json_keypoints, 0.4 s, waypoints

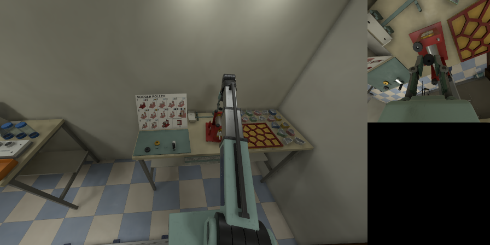R 773 -167 217, 0 1 -100, -46 -89 -1, 26. Base. Camera 37 165 791, 72 -5 -69, -6 -100 0
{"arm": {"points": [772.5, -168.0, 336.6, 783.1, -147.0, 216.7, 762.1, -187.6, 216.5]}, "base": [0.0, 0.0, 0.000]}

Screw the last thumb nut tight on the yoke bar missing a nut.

{"arm": {"points": [787.4, -206.6, 325.9, 795.2, -191.5, 206.0, 779.9, -221.3, 205.9]}}
